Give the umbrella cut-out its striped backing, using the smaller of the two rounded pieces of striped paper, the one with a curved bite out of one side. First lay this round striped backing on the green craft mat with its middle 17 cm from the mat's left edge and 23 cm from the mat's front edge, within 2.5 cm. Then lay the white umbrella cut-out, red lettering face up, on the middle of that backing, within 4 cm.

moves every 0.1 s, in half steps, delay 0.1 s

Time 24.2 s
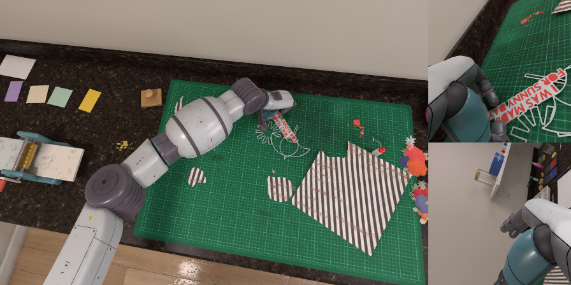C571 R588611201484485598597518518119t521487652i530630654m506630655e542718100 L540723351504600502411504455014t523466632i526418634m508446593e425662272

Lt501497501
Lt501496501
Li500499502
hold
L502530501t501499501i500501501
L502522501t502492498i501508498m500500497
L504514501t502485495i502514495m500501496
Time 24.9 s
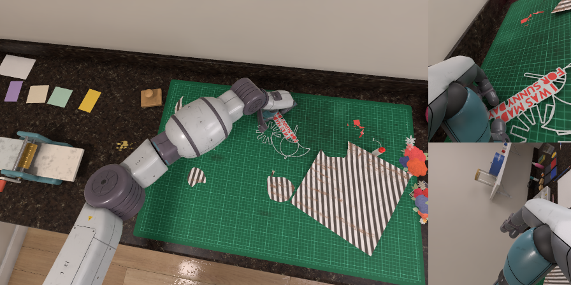C571 R588611201484485598597518518119t521487652i530630654m506630655e542718100 L540723351504600502411504455013t524465632i526417634m508446592e425662272

L502506501
L500500500t502486496m500500496
L500492500i502512495m500500496
L500484500m500500496
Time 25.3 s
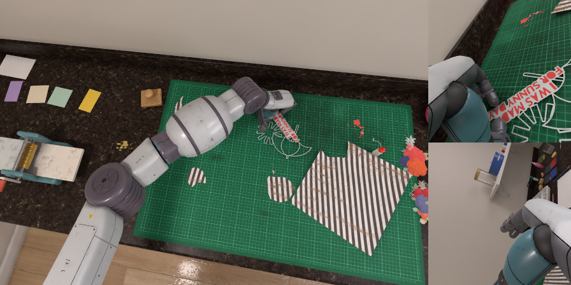C571 R588611202484486598597518518119t521487652i530630654m506630655e542718101 L540722351503600502411504455011t525464633i526418635m508446587e425662272

L500476500t501488495i502511495m500500496
L500474500m500500496
L500484500m500500496
L500496500t501489495i502511496m501500497
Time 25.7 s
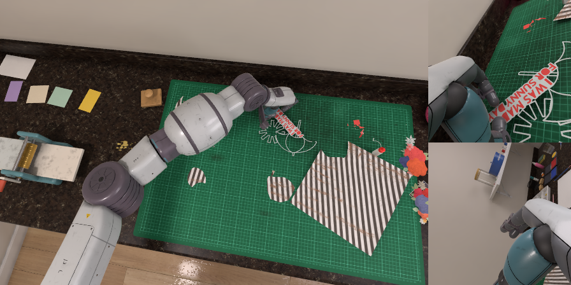C571 R588611201484486598597518518119t521487652i530630654m506630655e542718101 L540717352503600502411504455008t525462632i526420634m508446582e424660273

Lt500489496m500499497
hold
L497500497t500491496i501509496m500498498
L483494489t500492497i501508497
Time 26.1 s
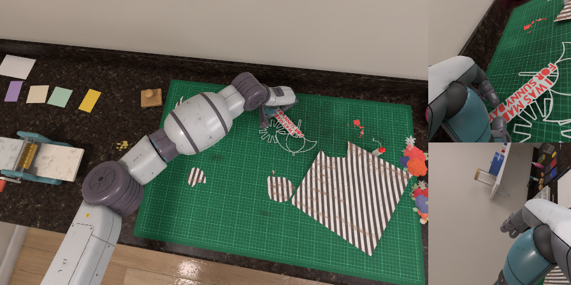C571 R588611202484486598597518518119t521487652i530630654m506630655e542718101 L540717351503600502411504455009t525461633i526420635m509445579e424660273

L464488481t500494497i501507497e443492508
L447488474499500502500i501506497e426490509
L436490469t500495498i501505498e416488508
L427494464499500502500t500496498e410490507
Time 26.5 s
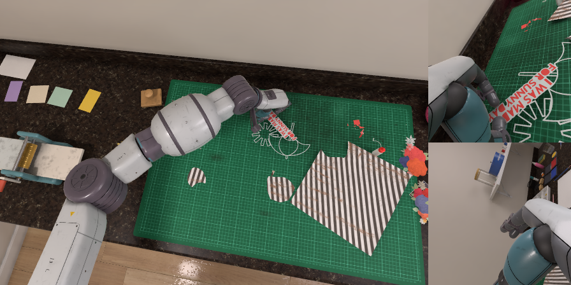C571 R588611201484486598597518519119t521487652i530630654m506630655e542718100 L530714346502600503411503455009t525461633i526420635m509444578e408658275

L421490464499500502500i501504498
L416496460499502504500
L412496459499502504500i501505498
L413498457499500504500
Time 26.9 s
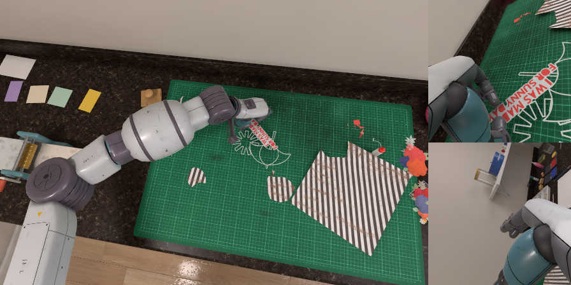C571 R588611202484486598597518519119t521487652i530630654m506630655e542718100 L512712338500600504411502455009t525461633i526420635m509444578e386654274

L413500457497500503500
L413502457497500503500
L412504459499500504500
L412506459499500504500
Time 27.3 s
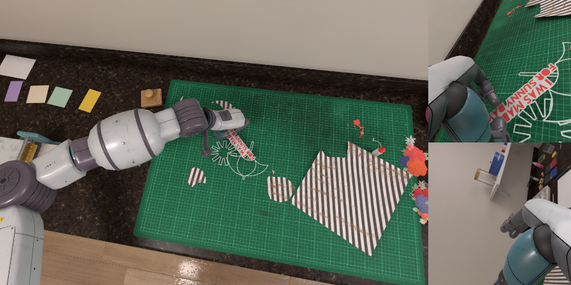C571 R588611202484486598597518519119t521487652i530630654m506630655e542718100 L493713329498600505411500455009t525462633i526420635m509444578e366647270

L416508460497500503500
L423510463497500503500
L431512467
L440516472
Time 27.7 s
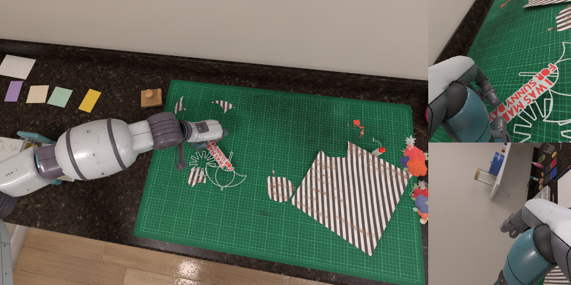C571 R588611201484486598597518519119t521487652i530630654m506630655e542718100 L476714320496600504411499455009t525462633i526420635m509444578e351637265

L449520476
L461524482
L473526486
L483522493
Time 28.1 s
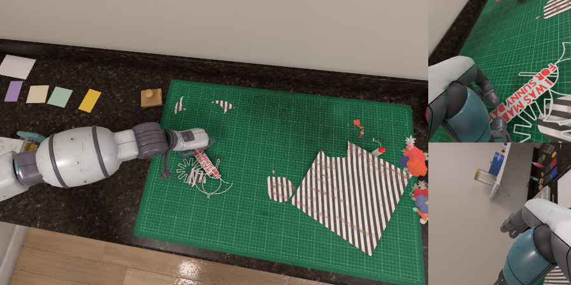C571 R588611201484486598597518519119t521487652i530630654m506630655e542718100 L467719316496600504411498455009t525462633i526420635m509444578e344632262

L493520496
L499512498
hold
L500500500
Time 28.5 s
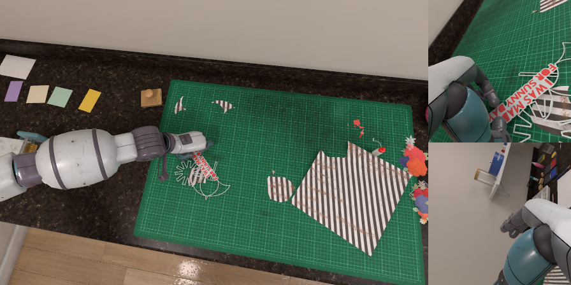C571 R588611202484486598597518518119t521487652i530630654m506630655e542718101 L466722316496600504411498455009t525462633i526420635m509444578e344632262

R500500500
hold
hold
hold
L500498500
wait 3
Lt499497499i500503499m500501501
Lt499504501i499497500m500501506
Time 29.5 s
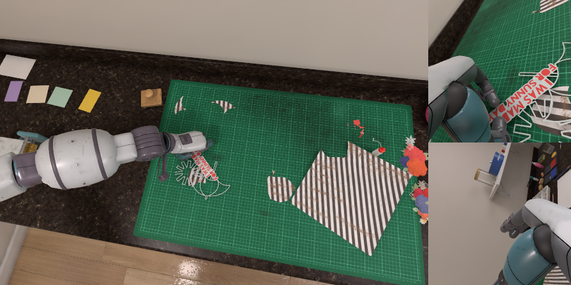C571 R588611202484486598597518518119t521487652i530630654m506630655e542718101 L466721316496600504411498455009t525462633i526420635m509444578e344632262

Lt499509501i498491500m500501510
Lt500513501i499488500m500499510
Lt500512500m500500508
Lt500510500m500501506
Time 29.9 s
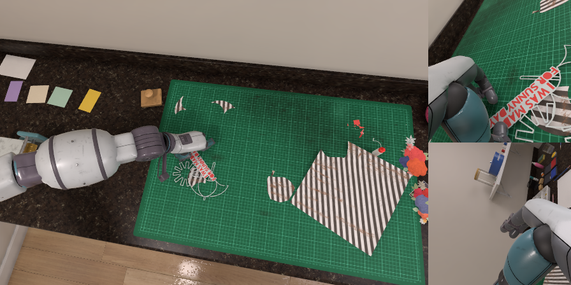C571 R588611202484486598597518518119t521487652i530630654m506630655e542718101 L466721316496600504411498455026t524473634i525409635m509445590e344632262

hold
hold
Lt500501499
Lt500500499
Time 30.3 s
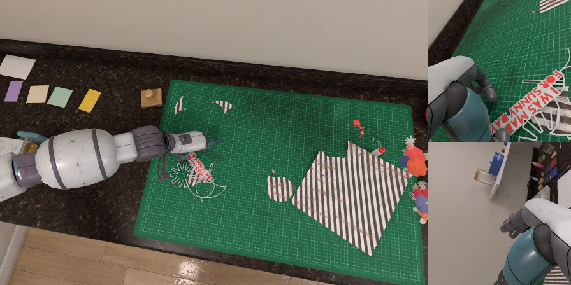C571 R588611202484486598597518518119t521487652i530630654m506630655e542718101 L466721316496600504411498455032t524479633i525408635m509446593e344632262

Lt500499499
Lt499498500
Lt499498500
Lt500498500
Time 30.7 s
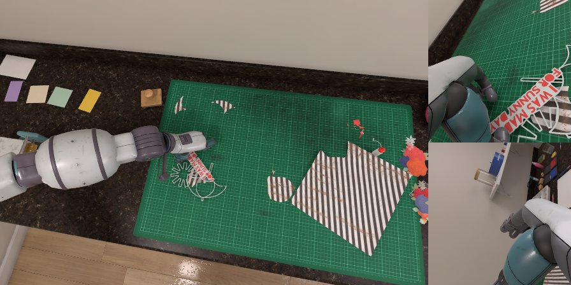C571 R588611202484486598597518518119t521487652i530630654m506630655e542718101 L466722316496600504411498455030t524477633i525408635m509446593e344632262

Lt500498500
hold
hold
hold
L504496501t499502504i499498503
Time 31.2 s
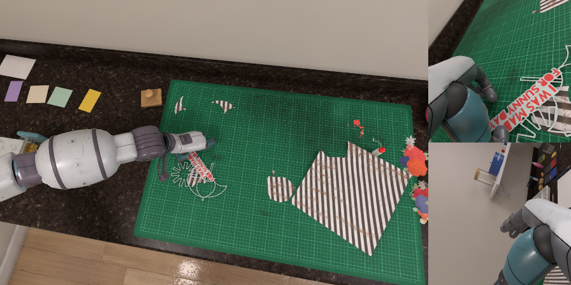C571 R588611202484486598597518518119t521487652i530630654m506630655e542718101 L466722316496600504411498455028t524475633i525408635m509446593e344632262

L507494504t499505508i498496506
L507496504t499506507
Lt499506506
Lt499505503
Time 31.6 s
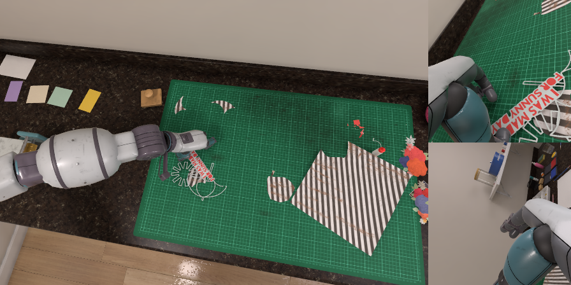C571 R588611202484486598597518518119t521487652i530630654m506630655e542718101 L467720316496600503411498455033t524479639i523405640m509446593e345632262

hold
Lt497502500
Lt496502500
Lt495504502i499498503
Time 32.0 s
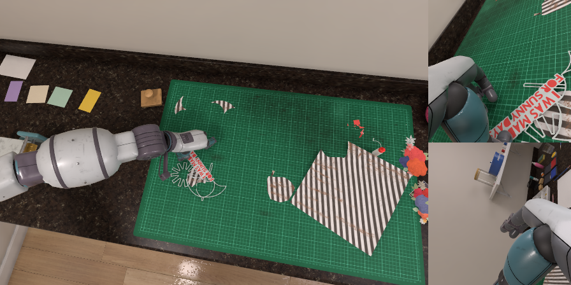C571 R588611202484486598597518518119t521487652i530630654m506630655e542718101 L467720316496600503411498455035t523480641i523404641m509446593e345632262

L502494501t496506505i498495507
L505488504t497505505i498494508
L505490504t498503503i499495506
Lt498500501
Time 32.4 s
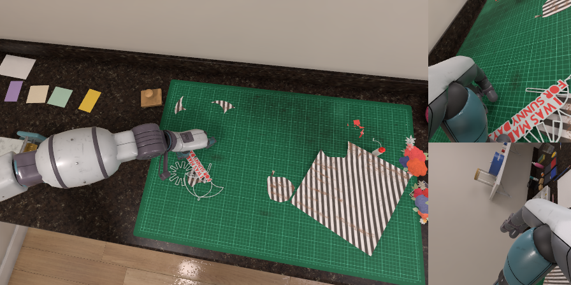C571 R588611201484486598597518518119t521487652i530630654m506630655e542718101 L468718316496600503411498455041t519484645i521399648m509446593e345632262

Lt499499499i500501500
Lt500500499i500501499
Lt501500499
Lt502500499i500501498
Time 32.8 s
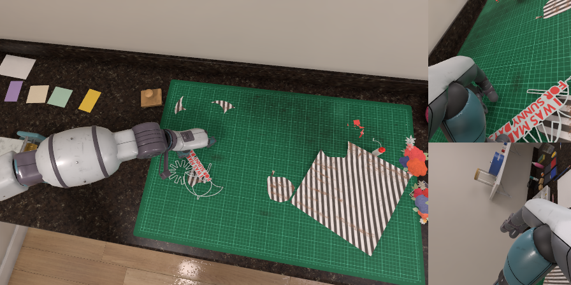C571 R588611202484486598597518518119t521487652i530630654m506630655e542718101 L468718317496600503411498455039t518482644i521399649m509446593e345632262

Lt503501501
hold
Lt502501502
hold
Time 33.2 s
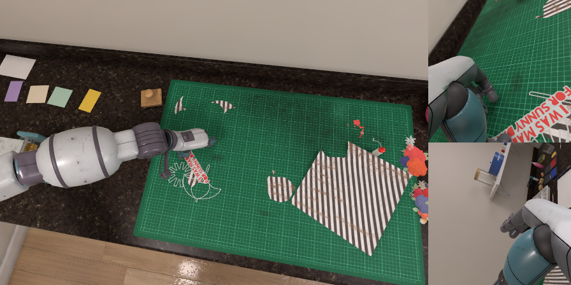C571 R588611202484486598597518518119t521487652i530630654m506630655e542718101 L468718317496600504411498455040t521483645i522400647m509446593e345632262

hold
hold
hold
L500498500
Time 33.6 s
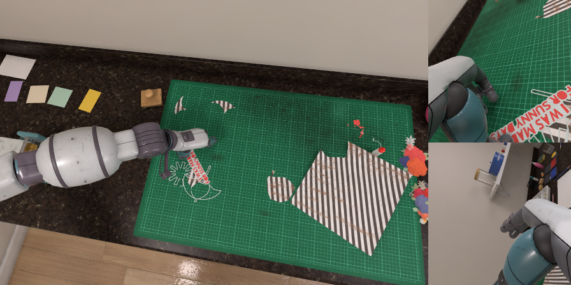C571 R588611202484486598597518518119t521487652i530630654m506630655e542718101 L468718317496600504411498455040t522484646i522400647m509446593e345632262

L500492500
L500482500
L498468499
L497454497501500498500
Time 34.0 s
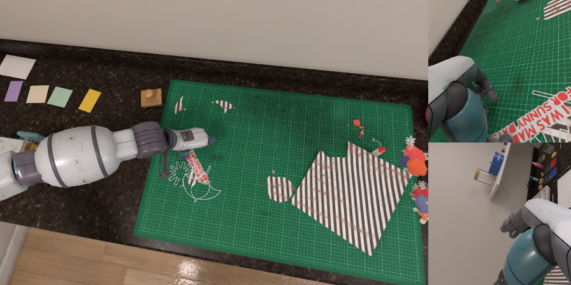C571 R588611202484486598597518518119t521487652i530630654m506630655e542718101 L468715317496600504411498455040t522484646i522400647m509446593e344631262

L493440494505502491500
L490430491510502480500
L483428489514502475500e450444464
L476430489514502473500
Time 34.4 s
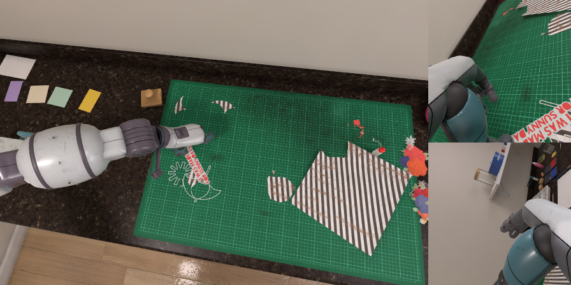C571 R588611202484486598597518519119t521487652i530630654m506630655e541718100 L467702315506599509411509456040t522484646i522400647m509446593e336621256

L472434490513502470500
L466442488513502470500
L466450488512502472500
L471460485509502478500
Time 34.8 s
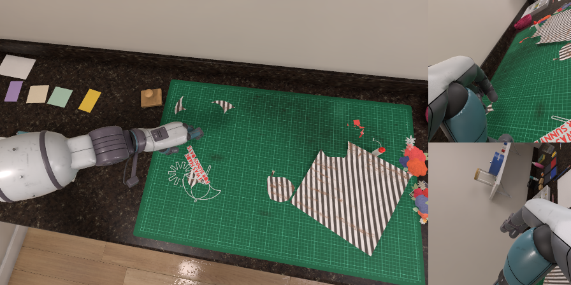C571 R588611202484486598597518519119t521487652i530630654m506630655e541718100 L461687313527594520415532460040t522484646i522400647m509446593e325609246

L482478490504500487500
L494494498501500496500
hold
hold
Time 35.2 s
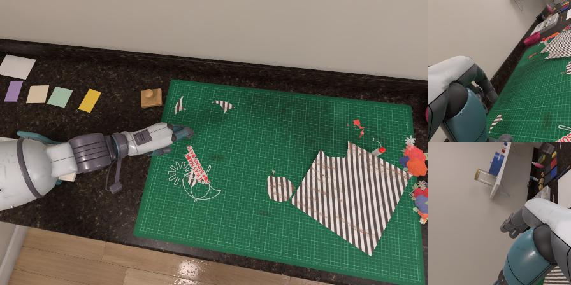C571 R588611201484486598597518518119t521487652i530630654m506630655e541718100 L458683312534591523417541461040t522484646i522400647m509446593e322607243

hold
hold
L499500498
L501500498
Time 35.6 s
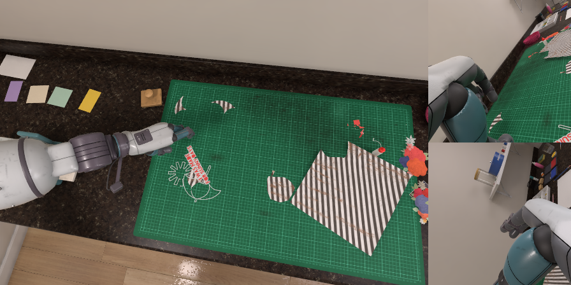C571 R588611202484486598597518518119t521487652i530630654m506630655e541718100 L458683312534591522417540461040t522484646i522400647m509446593e322606243

hold
L500500500
hold
hold
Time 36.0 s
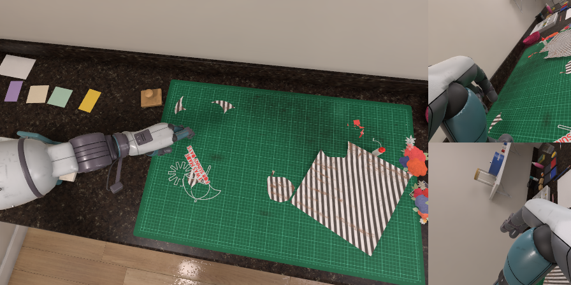C571 R588611202484486598597518518119t521487652i530630654m506630655e541718100 L459683312534591522417540461040t522484646i522400647m509446593e322606243

hold
hold
hold
hold
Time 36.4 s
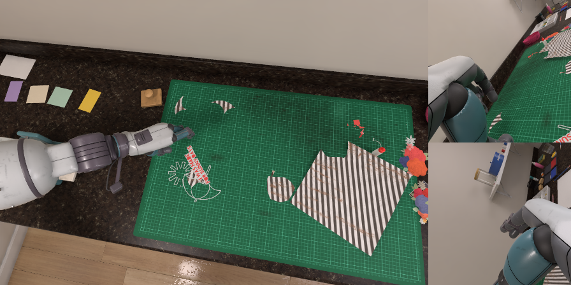C571 R588611202484486598597518518119t521487652i530630654m506630655e541718100 L459683312534591522417540461040t522484646i522400647m509446593e322606243

hold
hold
hold
hold
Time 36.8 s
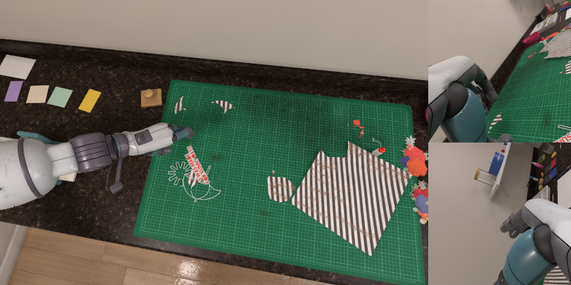C571 R588611202484486598597518518119t521487652i530630654m506630655e541718100 L459683312534591522417540461040t522484646i522400647m509446593e322606243

done
